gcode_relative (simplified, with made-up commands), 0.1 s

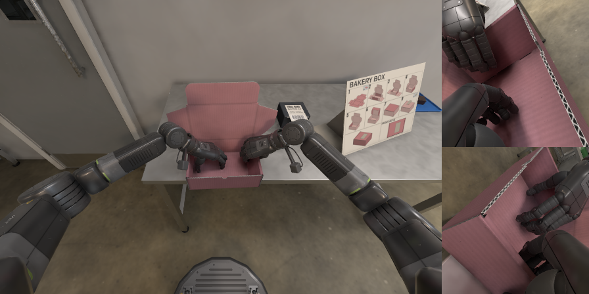R 500 -128 837, 35 -2 -94, -7 100 -5, 22, tips 15 31 123, 20 68 125, 4 66 125, -13 64 122, -28 66 109. L 468 39 816, 1 -1 -100, -21 98 -1, 74, tips 17 0 124, 21 -90 125, 4 -89 125, -13 -91 122, -27 -91 109. Base. Head 0 48. Camera 82 -1 1398, 65 0 -76, 0 -100 0

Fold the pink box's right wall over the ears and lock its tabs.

T1 G91 G1 X-0.7 Y-0.5 Z-0.5 A0.0 B0.0 C0.0 S6.5
T1 M100 (thumb) 0.3 1.0 -0.5
T2 G91 G1 X0.0 Y0.0 Z0.0 A0.0 B0.0 C0.0 S71.4
